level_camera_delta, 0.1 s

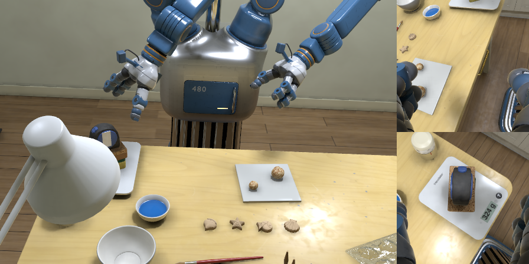R -154 550 943, -53 79 -32, -51 1 86, 115, tips 0 -72 115, 16 69 118, -15 69 117. L 224 571 1065, -72 56 -42, -41 15 90, 95, tips 0 60 116, 15 -56 118, -16 -59 118. Camera 754, 3 56 83, 100 -5 0

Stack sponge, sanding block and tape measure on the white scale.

R514474509500500500500t500500500i500501499m500501500 L500500500500500500501t500499500i500500500m500500500
